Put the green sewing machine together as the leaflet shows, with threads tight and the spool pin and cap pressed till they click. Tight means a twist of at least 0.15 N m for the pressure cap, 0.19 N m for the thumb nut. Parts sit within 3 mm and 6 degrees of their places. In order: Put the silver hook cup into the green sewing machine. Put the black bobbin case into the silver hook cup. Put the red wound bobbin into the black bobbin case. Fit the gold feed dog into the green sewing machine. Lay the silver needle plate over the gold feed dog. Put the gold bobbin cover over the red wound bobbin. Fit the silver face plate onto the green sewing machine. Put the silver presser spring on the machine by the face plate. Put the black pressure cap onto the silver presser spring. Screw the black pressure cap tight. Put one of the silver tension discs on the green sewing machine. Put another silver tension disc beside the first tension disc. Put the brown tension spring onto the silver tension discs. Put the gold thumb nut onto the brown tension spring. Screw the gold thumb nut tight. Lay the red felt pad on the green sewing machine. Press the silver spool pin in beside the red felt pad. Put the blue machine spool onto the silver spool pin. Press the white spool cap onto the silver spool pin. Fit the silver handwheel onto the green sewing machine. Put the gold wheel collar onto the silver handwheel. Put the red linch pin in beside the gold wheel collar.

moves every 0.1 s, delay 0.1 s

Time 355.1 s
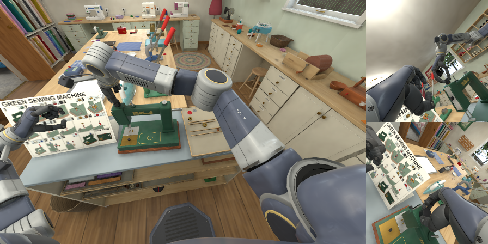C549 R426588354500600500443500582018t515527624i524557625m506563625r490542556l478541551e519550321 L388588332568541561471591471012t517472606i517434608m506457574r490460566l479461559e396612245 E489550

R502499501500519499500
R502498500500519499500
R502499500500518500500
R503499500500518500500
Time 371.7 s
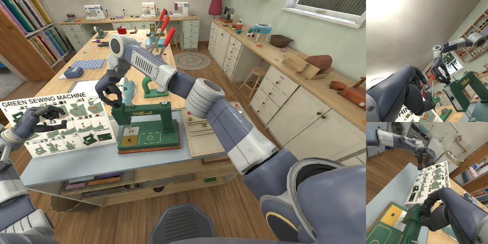C549 R427588354500600500400500495018t515527624i523558625m506563625r490540562l479539556e517557321 L388588332568541561471591471012t517472606i517434608m506457574r490460566l479461559e396613245 E489550

R501499500500514500500t501521493i498489496m499490496r500500497l500501498e510498505 Le500500501
R501499500500517500500t502524492i498488495m500488495l501501498
R501499500500518501500t502526491i498487495m500487494r500501497l500501498
R501499500501519501500t501523492i498489496m500488495l500501498
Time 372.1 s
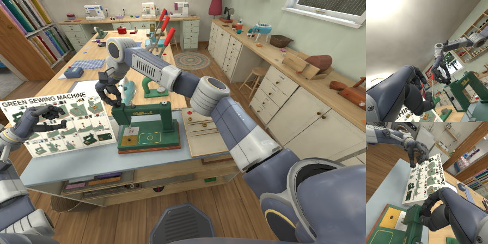C549 R427588354500600500401500515017t515528624i524557625m506563625r490540559l479540554e521557323 L388588332568541561471591471012t517472606i517434608m506457574r490460566l479461559e396613245 E489550

R501499500500519500500t501521494i498491497m499490496r500501498l500500498
R501499501500518500500t501519494r500501498l500501498
R501499501500518500500
R501499501500519500500t501521494r500501499
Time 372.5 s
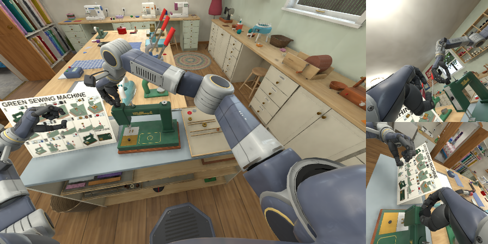C549 R426588354500600500409500542017t515527624i524557625m506563625r490541557l478541551e524556324 L388588332568541561471591471012t517472606i517434608m506457574r490460566l479461559e396613246 E489550

R501499501500519500500t501524492i498489496m500488495r499502499e496490498
R502499501501518500500t502526491i497488495m500487494
R502499501501518500500t502528490
R502499501500519500500
